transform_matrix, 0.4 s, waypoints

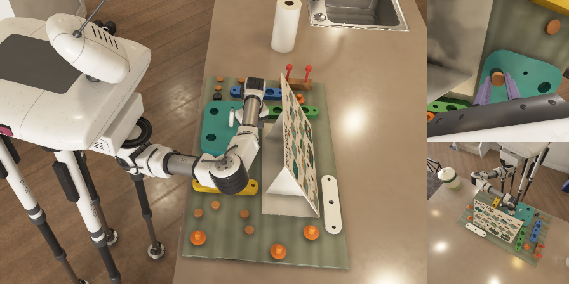R 547 295 89, 0 0 -100, -72 -70 0, 29. Base. Camera 742 -720 1226, -20 62 -76, 95 32 1
matrix: 0.698 -0.716 -0.001 0.547 -0.716 -0.698 0.001 0.295 -0.001 0.000 -1.000 0.089; gripper: 0.029
base: 0.000 0.000 0.000

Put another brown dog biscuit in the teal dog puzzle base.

matrix: 0.698 -0.716 0.002 0.545 -0.716 -0.698 0.005 0.305 -0.002 -0.005 -1.000 0.072; gripper: 0.027
